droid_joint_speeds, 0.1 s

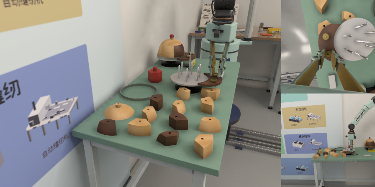R joints 12 36 103 0 41 21, 770 -160 99, 0 0 -100, -54 -84 0, 25. Torso joints 41. Base. Camera 1923 -397 512, -90 -12 -43, -12 99 -2

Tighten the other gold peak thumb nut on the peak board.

[0.00, 0.01, -0.02, 0.02, 0.04, 1.51, 1.00, 0.000, 0.000, 0.000, 0.00]
